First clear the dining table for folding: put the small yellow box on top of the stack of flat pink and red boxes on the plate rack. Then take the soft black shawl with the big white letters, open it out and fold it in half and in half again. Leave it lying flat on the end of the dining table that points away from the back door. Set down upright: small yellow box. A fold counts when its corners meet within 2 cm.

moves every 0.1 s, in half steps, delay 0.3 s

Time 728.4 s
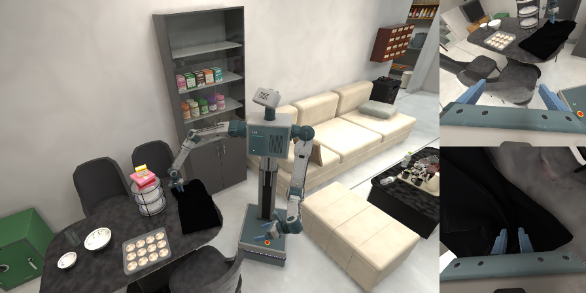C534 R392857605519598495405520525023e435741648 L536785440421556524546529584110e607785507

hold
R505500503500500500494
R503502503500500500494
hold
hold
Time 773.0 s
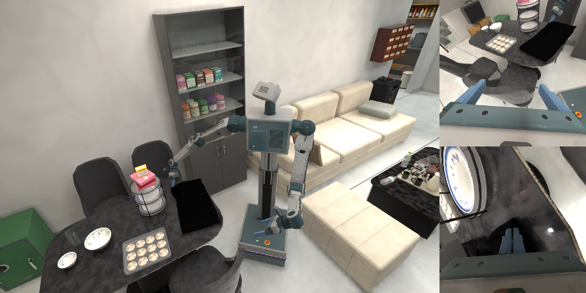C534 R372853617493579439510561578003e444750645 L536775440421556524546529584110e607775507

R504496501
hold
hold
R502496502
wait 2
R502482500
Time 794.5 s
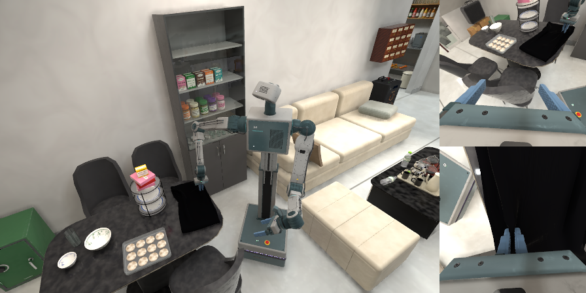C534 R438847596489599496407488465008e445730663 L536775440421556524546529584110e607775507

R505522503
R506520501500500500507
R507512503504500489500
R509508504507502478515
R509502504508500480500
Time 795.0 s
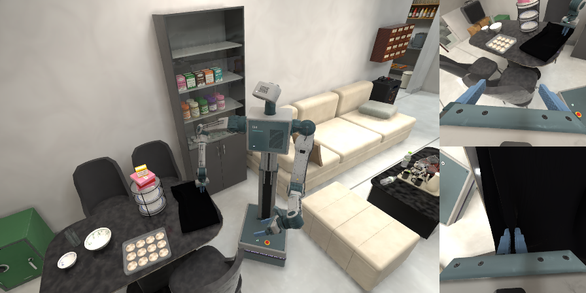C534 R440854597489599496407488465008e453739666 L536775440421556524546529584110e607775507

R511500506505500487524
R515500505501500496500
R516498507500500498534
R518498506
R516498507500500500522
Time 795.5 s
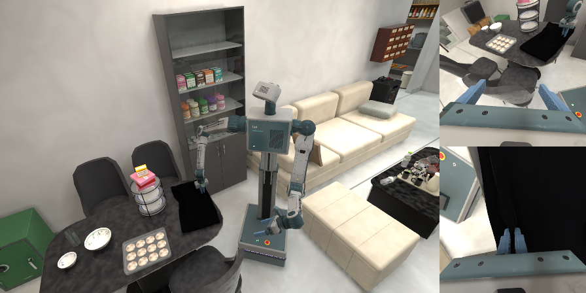C534 R441856597499600500406499465008e453741664 L536775440421556524546529584110e607774507

R515498505
R513498505500500500507
R513498505
R513498505
hold
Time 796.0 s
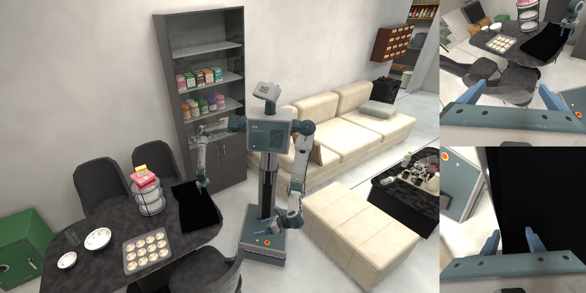C534 R444856598500600500406500465053e454741665 L536775440421556524546529584110e607775507

hold
hold
R502498502
hold
hold
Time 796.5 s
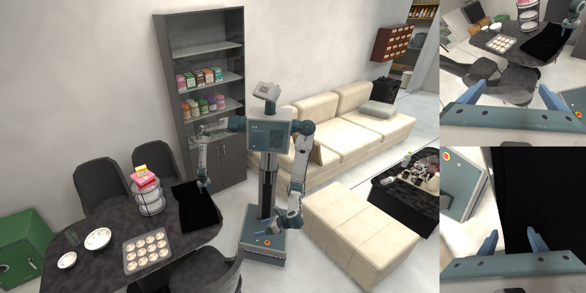C534 R446856599500600500406500465060e455741666 L536775440421556524546529584110e607775507

R498474502500500500515
R494452501500500502500
R478440501
R464446496499498504500
R449458491497496505500
R442468486497496505500
R437478483499494504500
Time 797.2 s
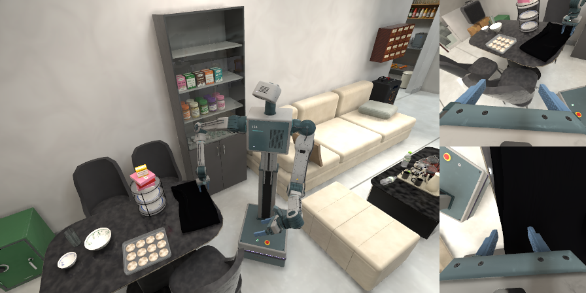C534 R443849599499600500406499465072e448733665 L536775440421556524546529584110e607775507

R435482482499494504500
R434486480501492504500
R438488479498494502500
R458492485
hold
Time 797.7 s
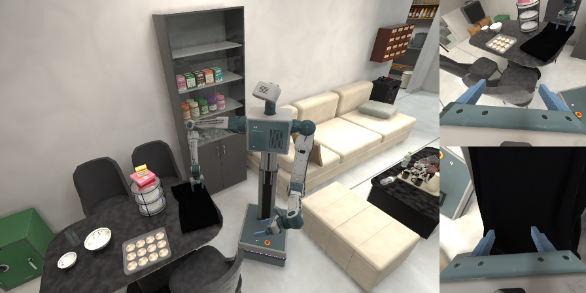C534 R431844596496600499408496462075e435720655 L536775440421556524546529584110e607775507

R496496501500498500500
R500496502
hold
hold
R482498494500498500500
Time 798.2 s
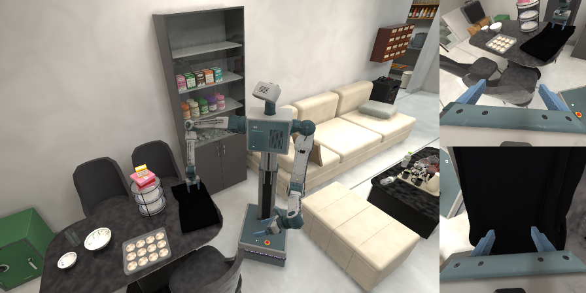C534 R423843593495600498409495459075e432718652 L536775440421556524546529584110e607775507

R462498486502496500500
R446496479502494498500
R442496478
R442496478502494498500
R442496478502494498500
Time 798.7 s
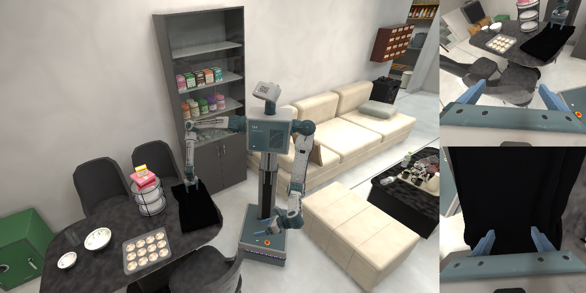C534 R419843591496600499410496458075e433720651 L536775440421556524546529584110e607775507

R442496478501494496500
R446496479501496496500
R464496485
R484496491
hold
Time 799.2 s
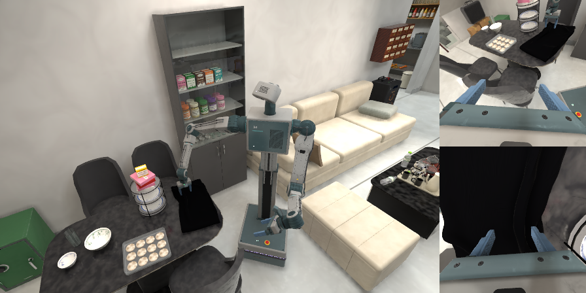C534 R405843586499600500411499454075e434727649 L536775440421556524546529584110e607775508

hold
R502496502
R503498503
R506512511
R511526520
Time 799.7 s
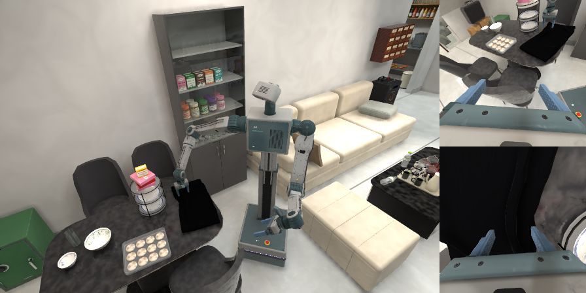C534 R402843584500600500412500453075e435731647 L536775440421556524546529584110e607775508

R511536522
R506538517
R502536510
R501534504
R502530502
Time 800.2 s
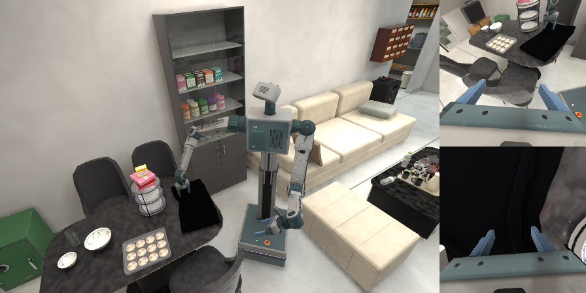C534 R403848587500600500412500453075e437735649 L536775440421556524546529584110e607775508

R502526502500500500500
R502522502
R502518502
R502510502
R502506502500500500506
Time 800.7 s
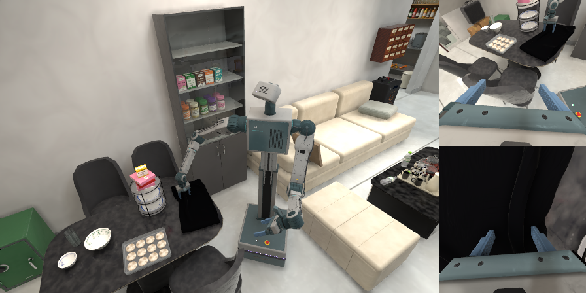C534 R403855588500600500412500453075e442745648 L536775440421556524546529584110e607775507

R500502500
R496502499500500500512
R493502497
R493502497500500500511
R495500497
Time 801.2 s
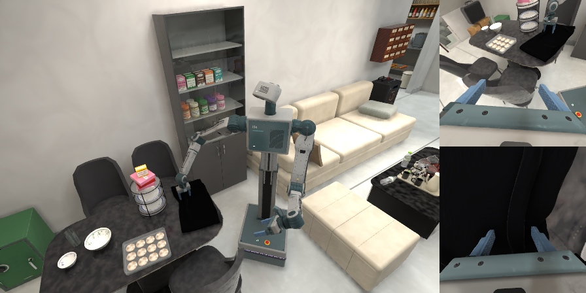C534 R403857588500600500412500453075e444748647 L536775440421556524546529584110e607775508

R495500497500500500506
R493502497
R493502497500500500506
R493500497
R493500497500500500505
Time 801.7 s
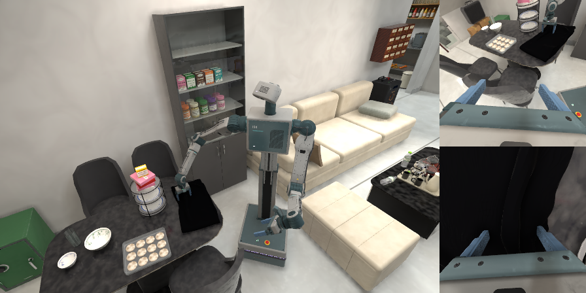C534 R401857587500600500412500453099e444749646 L536775440421556524546529584110e607775508

R493500497
R495500497
R496500499
R498500500
hold
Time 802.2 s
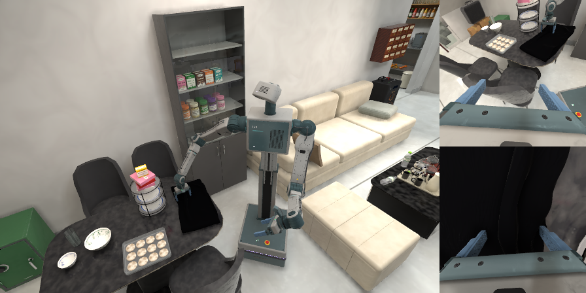C534 R400857586500600500412500453110e444750645 L536775440421556524546529584110e607775508

hold
R502484502
R502468502
R504450499
R507444494498500502490
R517444492500500500487
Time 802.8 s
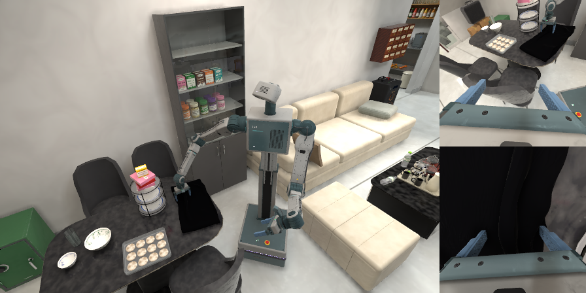C534 R399856586500600500412500453110e444749645 L536775440421556524546529584110e607775508

R527450492500500500469
R536462494
R538476496500500500460
R538488498500500500475
R533498499
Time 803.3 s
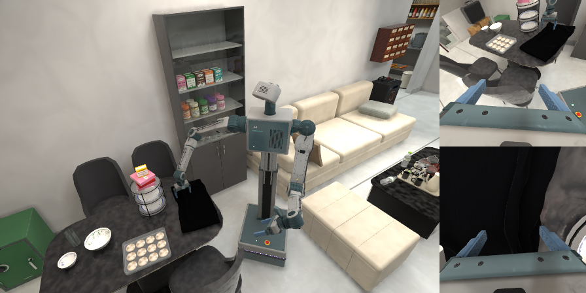C534 R402846584499600500412500453099e437737648 L536775440421556524546529584110e607775507

R523506501
R513514501
R506518501
R502520502500500500504
R500520500
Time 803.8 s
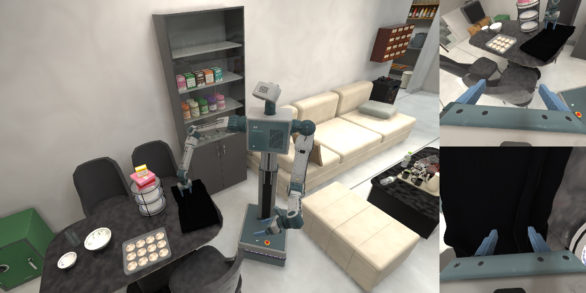C534 R409845584499600500412500453063e436733649 L536775440421556524546529584110e607775507

R498520498500500500507
R498520498
R496520499500500500504
R498522500
R498522498498500500504
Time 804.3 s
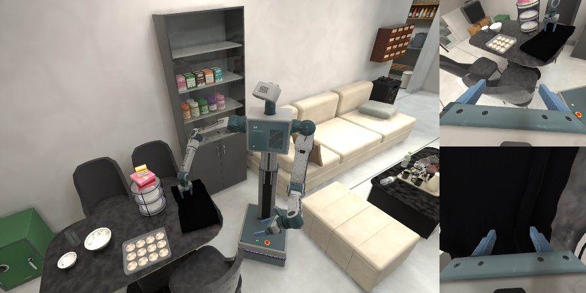C534 R409849583500600500412500453070e440740649 L536775440421556524546529584110e607775508

R500522500
R498520498
R500516500
R500510500
hold
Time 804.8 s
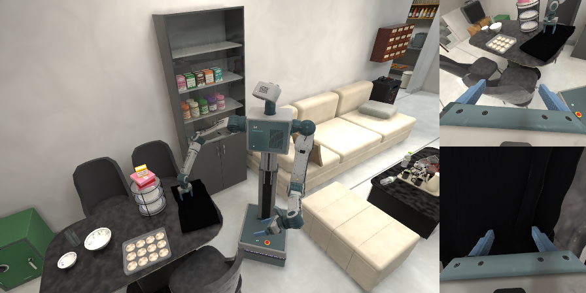C534 R407855583500600500412500453078e444747648 L536775440421556524546529584110e607775508

hold
hold
R498502500502500500505
R496502499500500500510
R495502497
R496502499500500500515
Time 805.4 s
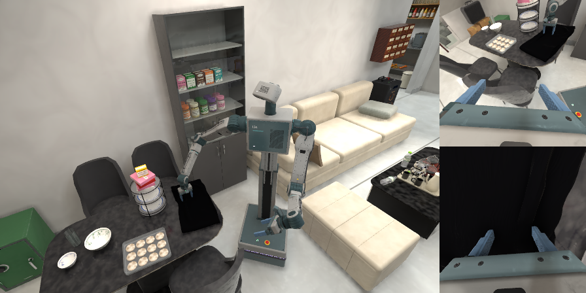C534 R407857583500600500412500453078e446750647 L536775440421556524546529584110e607775508

R496502499
R494502499500500500507
R493500497
R493500497500500500506
R495500497
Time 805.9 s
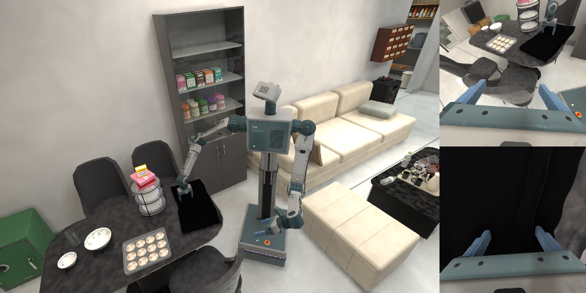C534 R406857582500600500412500453093e446751646 L536775440421556524546529584110e607775508

R495502497500500500507
R495502497
R493502497
hold
hold
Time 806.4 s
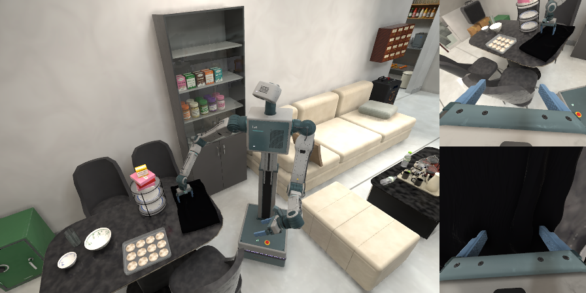C534 R405857581500600500412500453109e445751645 L536775440421556524546529584110e607775508

hold
R500494502
R500484502
R500472502
R500462502
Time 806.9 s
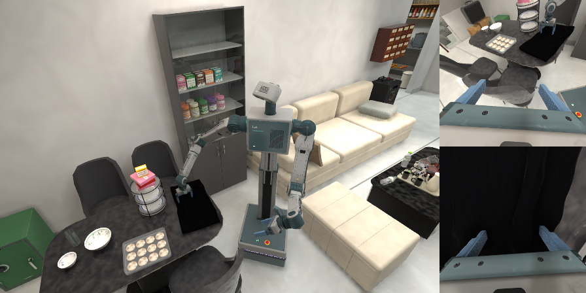C534 R404857581500600500412499452109e445752645 L536775440421556524546529584110e607775508

R500450502
R499444506
R496442509
R494448510
R495464505
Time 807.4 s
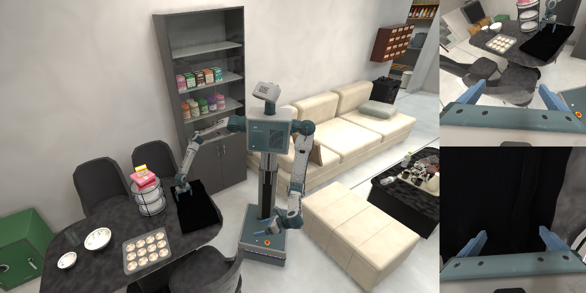C534 R403850581499600500412499453109e442745646 L536775440421556524546529584110e607775507

hold
hold
hold
hold
R516496517500502502500
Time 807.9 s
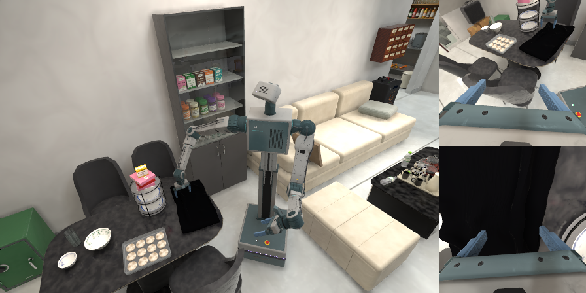C534 R402842582500600500412499453109e435732647 L536775440421556524546529584110e607775508

R532496532
R544496543500502502500
R549496545498502502500
R547496545498504502500
R545496545498504502500
R543498548
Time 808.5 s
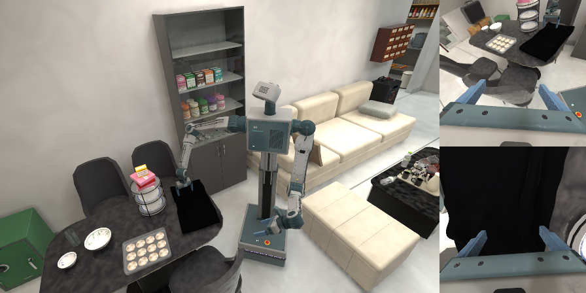C534 R407842587499600500411499454109e433726649 L536775440421556524546529584110e607775508

R540498544498502502500
R530496532
hold
hold
hold
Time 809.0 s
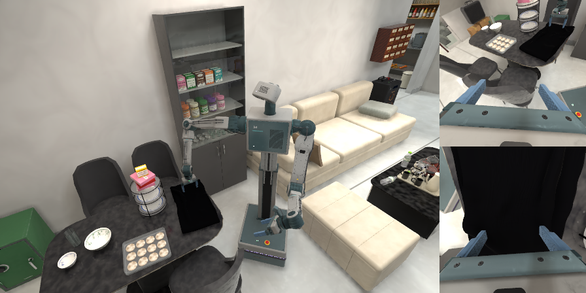C534 R415843596497600499410497456109e429714648 L536775440421556524546529584110e607775507

hold
R502496502
hold
R504494501
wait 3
R504496509504514501470
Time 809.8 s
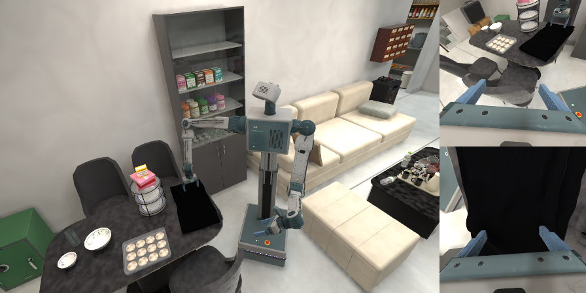C534 R417842598496600499410496456109e428711647 L536775440421556524546529584110e607775507

R505496515507528503500
R506496519509538504500
R507494521508540507500
R507494521508540508500
R505494521508540508500
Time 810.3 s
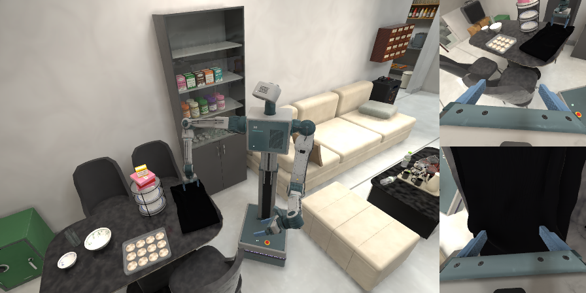C534 R417842599496600502406496465109e428710647 L536775440421556524546529584110e607775507

R505494521508540508500
R504494520506540509500
R507494521506540511500
R506494519506540511500
R506494519506540511500
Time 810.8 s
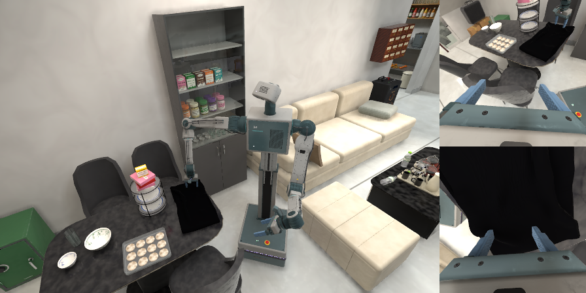C534 R418842603492599509401493491079e428711647 L536775440421556524546529584110e607775507

R506494519505538511500
R507496521505538513500
R507496521503538514500
R506496519503540514500
R506496519503540514500
